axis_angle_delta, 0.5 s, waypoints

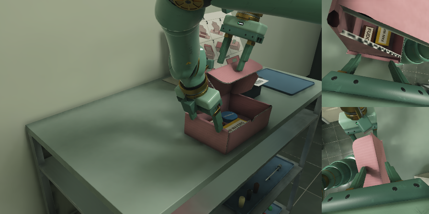R 461 61 1037, 8 31 -95, 100 -1 8, 54. L 444 180 902, 0 -43 -90, -100 2 0, 79. Base. Camera 42 743 1290, 64 -62 -45, -70 -72 1

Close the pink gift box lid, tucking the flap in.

right position: -2.7 0.0 -3.2; rotation: 0.00 -1.00 0.02 7.8; gripper: 5.8
left position: 0.0 0.1 -0.8; rotation: 0.94 0.32 -0.15 0.8; gripper: 8.0
base: 0.0 0.0 0.0
